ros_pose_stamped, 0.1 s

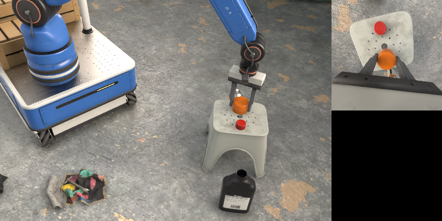R 890 453 244, -1 0 -100, -91 -42 1, 64. Camera 1515 -403 1130, -59 45 -67, 60 80 0
pose: {position: {x: 0.8901, y: 0.4531, z: 0.2442}, orientation: {x: 0.844, y: -0.537, z: -0.002, w: 0.004}}
gripper: {position: 0.0639}

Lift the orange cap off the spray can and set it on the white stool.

pose: {position: {x: 0.8899, y: 0.4528, z: 0.2440}, orientation: {x: 0.844, y: -0.537, z: -0.002, w: 0.004}}
gripper: {position: 0.0789}
